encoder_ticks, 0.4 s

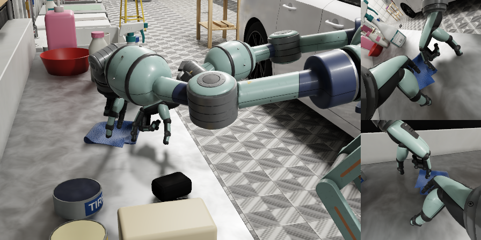R joints 79 -11 -92 56 -116 40 -107, 595 282 917, -18 53 -83, 97 25 -5, 53, tips 15 0 124, 15 93 125, 7 44 74, -10 40 66. L joints 77 46 -68 63 94 -74 -57, 664 346 955, 8 20 -98, -40 91 15, 53, tips 15 0 124, 15 -93 125, 6 -44 74, -10 -40 66. Torso joints 393. Camera -75 1180 1419, 50 -78 -37, -85 -53 -1
2948,1927,1004,2682,724,2502,835,53,15,0,124,15,93,125,7,44,74,-10,40,66,2928,2573,1277,2769,3121,1209,1403,53,15,0,124,15,-93,125,6,-44,74,-10,-40,66,393

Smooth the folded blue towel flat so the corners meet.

2946,1922,1004,2671,736,2508,824,52,15,0,124,12,90,125,6,43,73,-10,40,66,2943,2523,1280,2690,3137,1167,1323,53,15,-1,124,15,-93,126,6,-44,74,-10,-40,67,393
